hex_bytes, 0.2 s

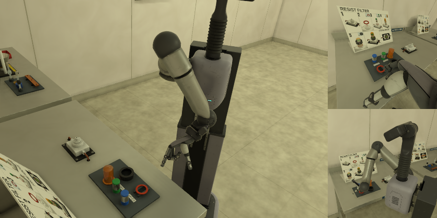R 87 638 671, -3 77 -63, -96 15 22, 61, tips 13 -11 103, 13 89 104, 5 37 63, -8 34 56. Base. Camera 776, 4 52 85, 100 -7 0

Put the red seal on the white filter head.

752A2F7DD6678D68793F9800800800800800800800800800800800800800800800
